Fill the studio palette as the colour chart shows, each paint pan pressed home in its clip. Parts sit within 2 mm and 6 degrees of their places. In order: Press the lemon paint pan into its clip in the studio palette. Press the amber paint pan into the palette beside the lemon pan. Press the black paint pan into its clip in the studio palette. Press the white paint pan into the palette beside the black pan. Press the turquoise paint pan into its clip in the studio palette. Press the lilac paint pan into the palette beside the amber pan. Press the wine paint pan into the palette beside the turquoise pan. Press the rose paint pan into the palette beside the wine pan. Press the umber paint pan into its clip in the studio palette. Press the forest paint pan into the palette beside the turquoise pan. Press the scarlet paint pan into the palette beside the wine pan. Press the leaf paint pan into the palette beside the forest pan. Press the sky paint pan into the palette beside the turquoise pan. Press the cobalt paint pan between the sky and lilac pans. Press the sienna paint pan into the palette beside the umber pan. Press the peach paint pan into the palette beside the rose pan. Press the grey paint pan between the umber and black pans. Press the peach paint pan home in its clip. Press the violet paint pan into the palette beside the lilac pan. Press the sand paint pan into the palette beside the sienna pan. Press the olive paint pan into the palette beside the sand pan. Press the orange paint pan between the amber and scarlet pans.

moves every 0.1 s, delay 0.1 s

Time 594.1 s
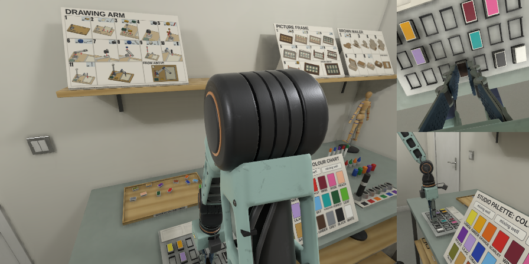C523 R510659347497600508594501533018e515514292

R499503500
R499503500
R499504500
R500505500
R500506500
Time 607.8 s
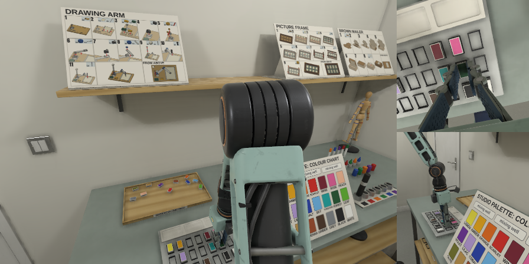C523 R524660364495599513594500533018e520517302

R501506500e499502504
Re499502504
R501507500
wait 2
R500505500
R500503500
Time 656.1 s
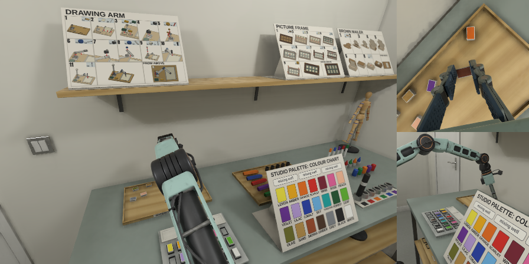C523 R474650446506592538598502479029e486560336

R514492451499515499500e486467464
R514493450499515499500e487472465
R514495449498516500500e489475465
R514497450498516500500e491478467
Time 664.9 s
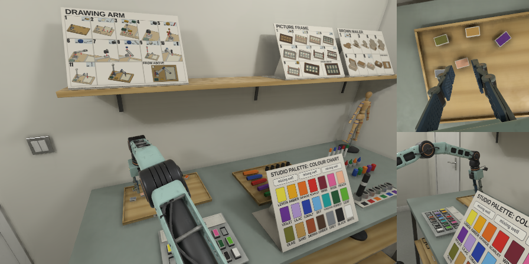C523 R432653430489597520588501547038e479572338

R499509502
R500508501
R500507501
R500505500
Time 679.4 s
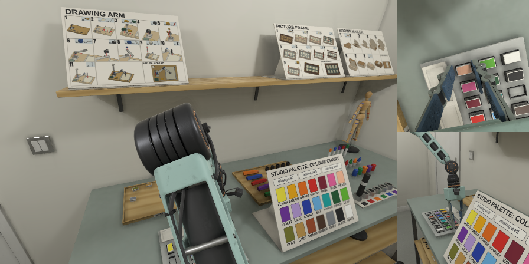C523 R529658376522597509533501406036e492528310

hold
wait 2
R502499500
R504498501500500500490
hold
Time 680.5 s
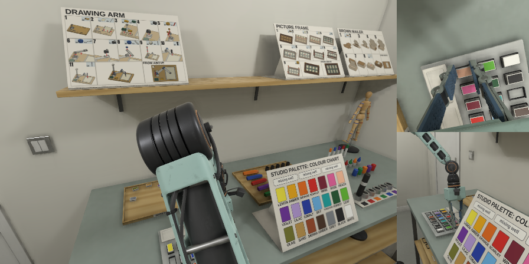C523 R531658376522597509533501406029e493528310

hold
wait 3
R500501500
R500502500
R500502501
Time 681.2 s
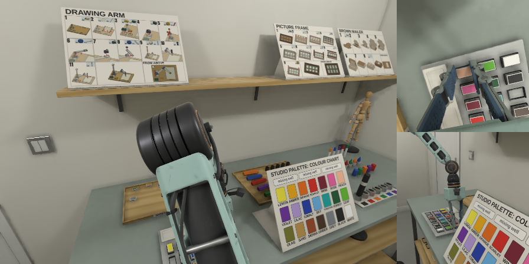C523 R531658376522597509533501406029e493528310

R500502501
R500504501
R500505501
hold
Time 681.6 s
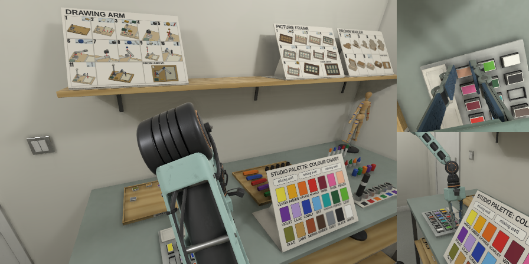C523 R531658376522597509533501406029e493528311

R500506501
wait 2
R500504501
R500502501
R500500501
R500499500
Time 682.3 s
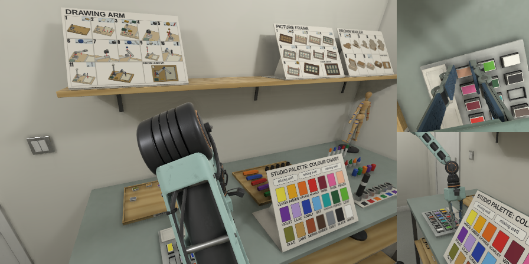C523 R531658376522597509533501406029e493528311

hold
R500498501
hold
hold
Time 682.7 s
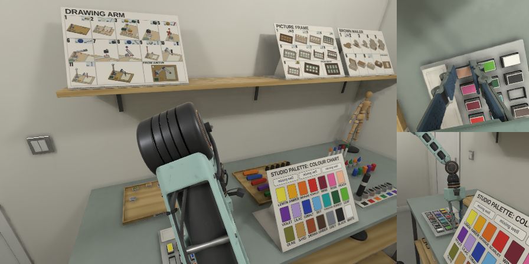C523 R531658376522597509533501406029e493528310

R500500500500500500515
R500501500501500500505
hold
hold
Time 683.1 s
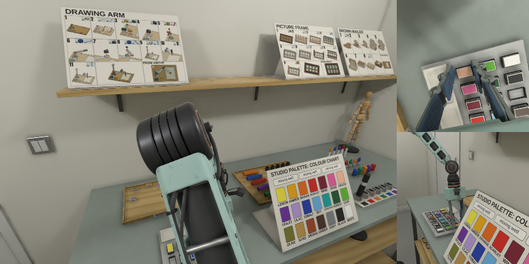C523 R531658376522597509533502406034e493528310

hold
hold
R499494500
R497487501500499500500
R487481505500495500500
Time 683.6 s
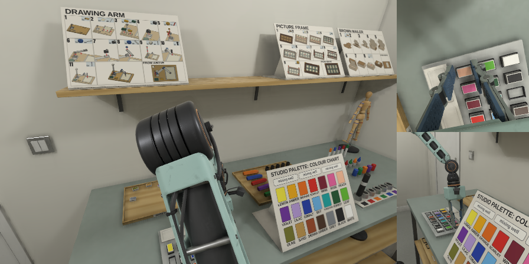C523 R530656376522597510533502406034e493528309

R475479510499492500503
R465483514499487499500
R459488517500484499505
R457491518500482500500
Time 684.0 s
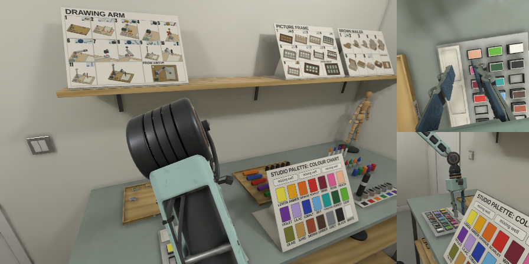C523 R519648381521597513548501412039e492525305

R456493517500481501500
R457496517500482500500
R455498517500482500500
R456498517500482500500
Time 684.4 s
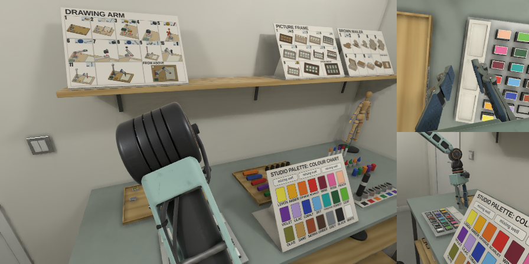C523 R499645389517597518570500428039e489527305

R458497518500482501500
R457498518500482501500
R455498519500482501500
R456499519500482501500
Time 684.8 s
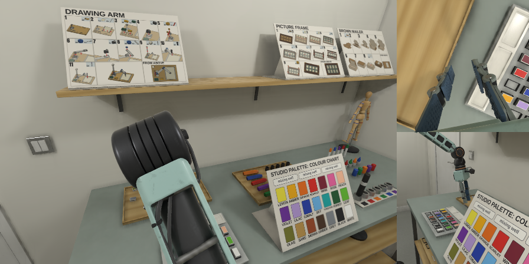C523 R483644397513597521585500447039e485531308

R456500520501482501500
R456501520501482501500
R456501519500482500500
R456502518500481500500
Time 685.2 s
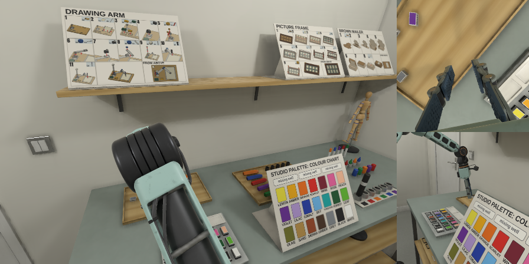C523 R461644407505597523597500476039e481537314

R456503517501481501500
R456504518501482501500
R457506519500482501500
R456508519500482501500
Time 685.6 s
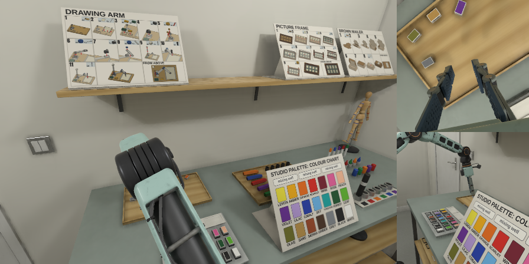C523 R441646415499597524600500504039e477548321

R457510518501483501500
R462515516501487501500
R470520514500492501500
R482519509
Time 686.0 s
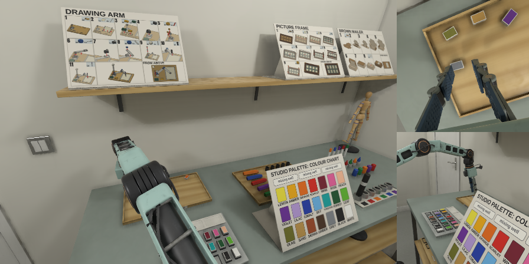C523 R423651423494597522597500526039e472567331

R492515503501499501500
R497510500
R498508500
R499507501
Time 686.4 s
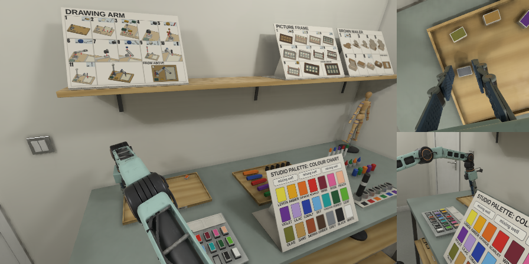C523 R420657424493597523596501527039e471578334

R499506500
hold
hold
hold
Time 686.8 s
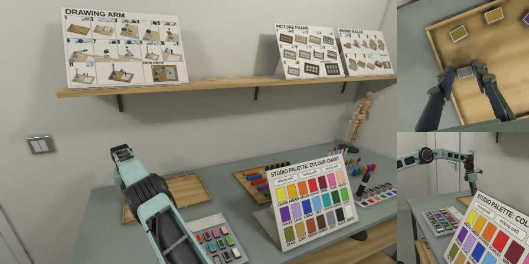C523 R419659424493597523596501527039e470579334

R500500500500500500496
hold
R501499500500500500485
hold
hold
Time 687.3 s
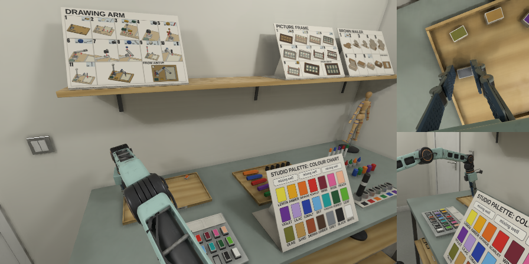C523 R420659424493597523596501527034e470578334

hold
hold
R500500499500500500490
hold
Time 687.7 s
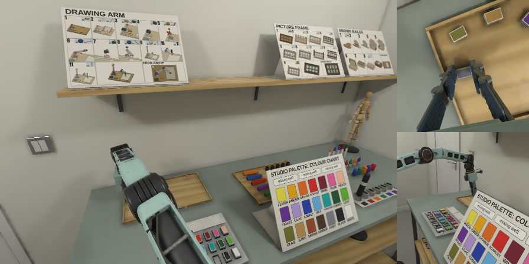C523 R420659424493597523596501527029e470578334

R500500500
hold
R500499500
R500494500
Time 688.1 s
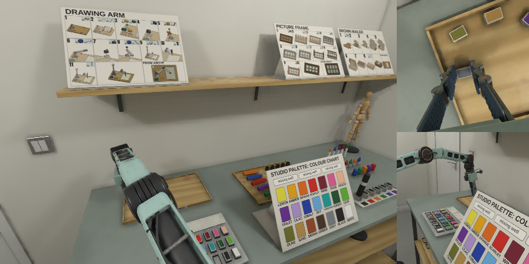C523 R420659424493597523596501527029e470578334

R503488498
R511482493500496500500
R520478486500492500500
R528481479500487500500e516443480
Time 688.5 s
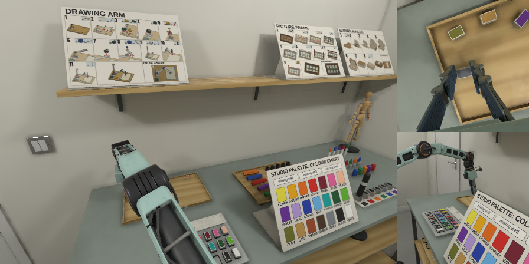C523 R423653422491597523595501531029e472571332

R533486474499484499500
R537490472499482499500
R537493473499482499500
R537495473499482499500
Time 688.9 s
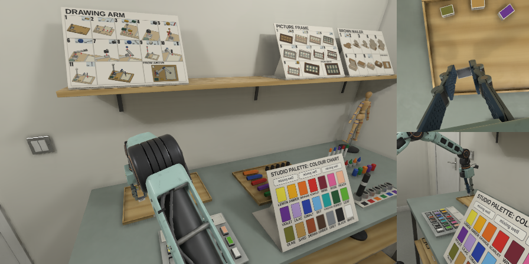C523 R437647411486597521584501554029e481547323

R535496473499482499500
R536497472499482500500
R537497472499482500500
R536497473499482499500
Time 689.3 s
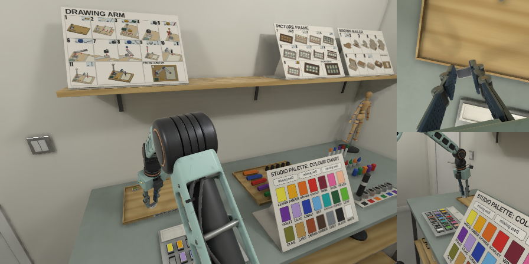C523 R452646399481597517567500575029e495533318

R535498474498482499500
R534498474498482499500
R535498474499482500500
R536499472500482500500
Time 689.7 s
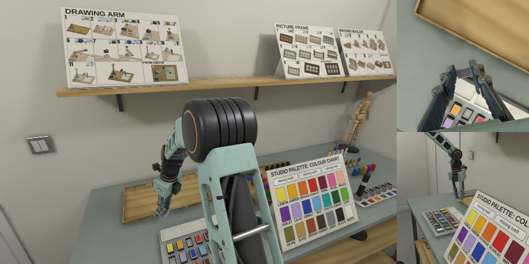C523 R467644387478597510544500590029e508525312

R537500472499482500500
R537500473499482499500
R537499474499482499500
R536501473499481499500
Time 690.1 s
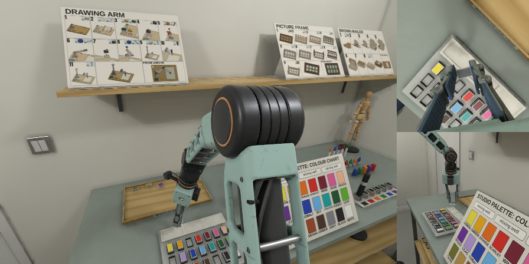C523 R483644375476597504517500598029e519519305

R535503473499481500500
R536503473499482500500
R536502473499482499500
R536505473500482499500
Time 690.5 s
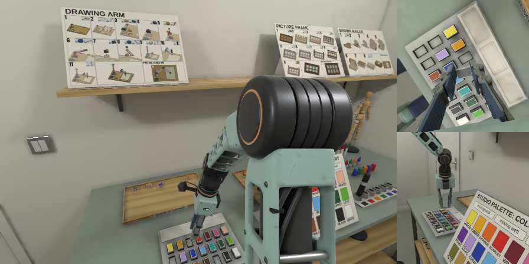C523 R498645363476597497490500599029e526516299

R536509474500483499500
R532514477499487500500
R525518481499492500500
R515518489
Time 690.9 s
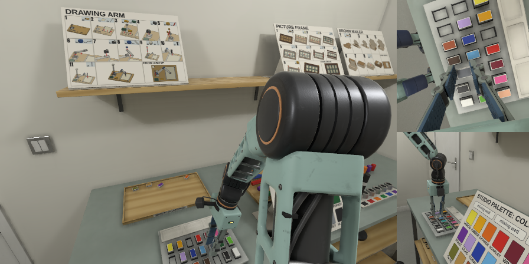C523 R512650352477597492468500595029e530515295

R506514496
R501510499500500499500
R499506500
R499503500
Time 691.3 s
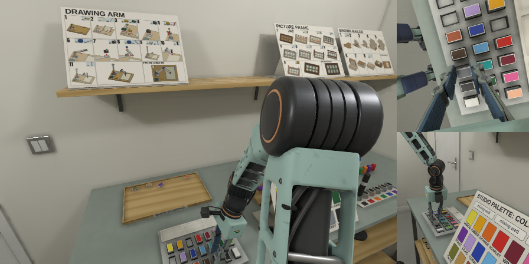C523 R515655349478597491466501594029e533516298

R500501500
hold
hold
R500501500
R500501499
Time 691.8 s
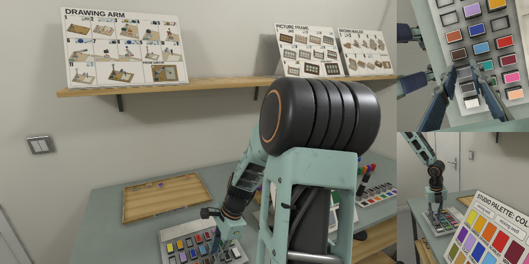C523 R515656350478597491467501594029e533516299

R500502499
R500502499
R500502500
hold
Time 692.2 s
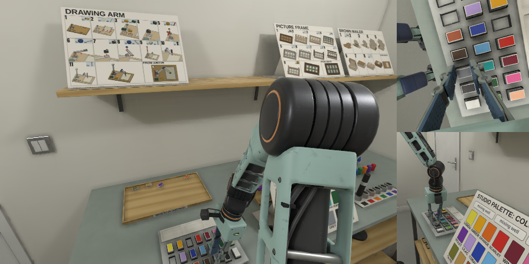C523 R515657349478597491467501594029e533517299

R500502501
R500503501
R500503501
R500503501
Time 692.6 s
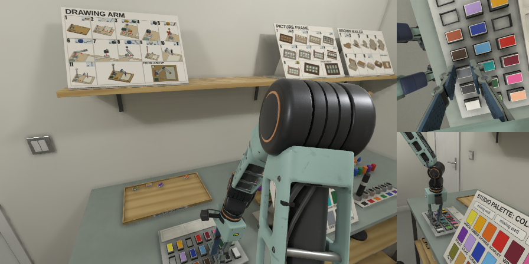C523 R515658349478597491467501594029e533517300

R501503501
R501503501
R501504501
R501505502
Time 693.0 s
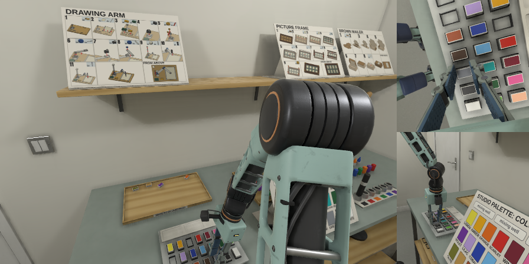C523 R515658349478597491466501594029e533517301

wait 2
R501503501
R501502501
R501500502
R501499502
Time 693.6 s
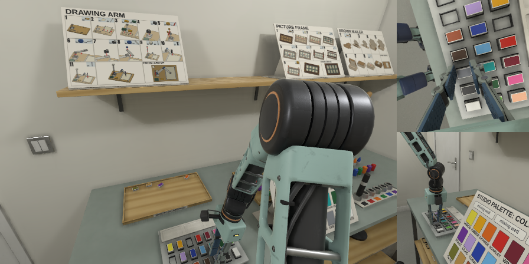C523 R515658349478597491466501594029e533517301

hold
hold
R502498502
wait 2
R501500501
hold
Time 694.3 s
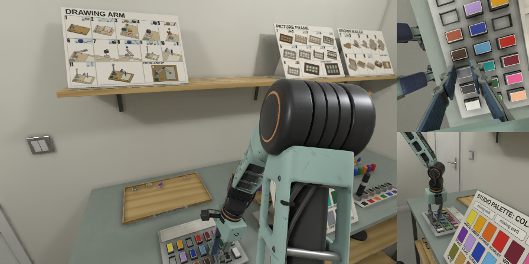C523 R515658349478597491466501594029e533517300

R500498501
R500495500
R500491500
R499490499
R499492499
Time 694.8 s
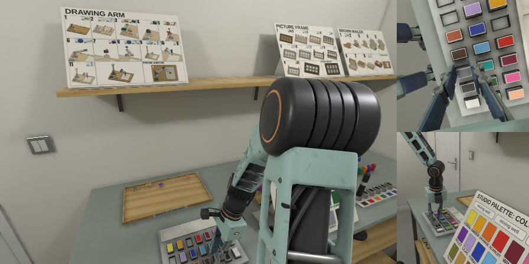C523 R515656349478597492467501594029e533516298

R500495500
R500500500
R500505500
R500508500
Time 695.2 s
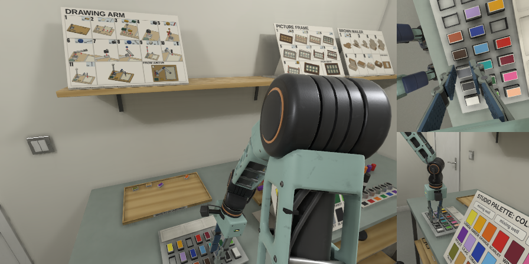C523 R515653349478597492467501594029e532516297

R500507500
R500505500
R500503500
R500502500
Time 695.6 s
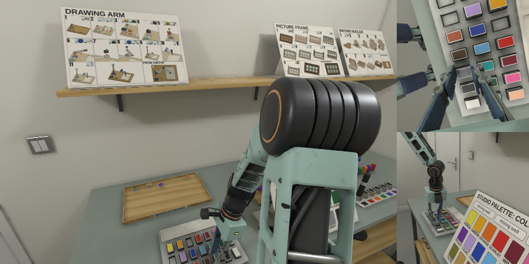C523 R515656349478597491467501594029e533517299

R500502500
R500502500
R500502500
R500503500
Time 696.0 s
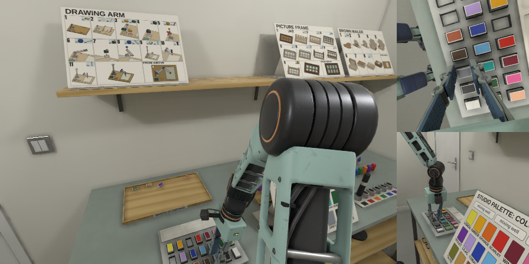C523 R515657349478597491467501594029e533517300

R501503501
R501503501
R501504501
R501505501
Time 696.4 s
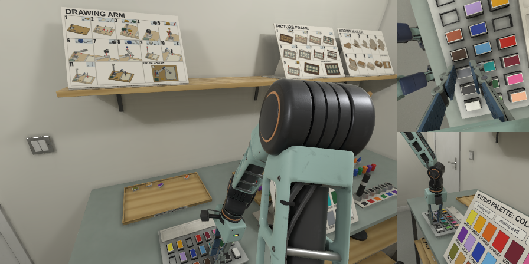C523 R515658349478597491466501594029e533517301

R501505501
R501506501
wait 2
R501504501
R501502501
R501501501
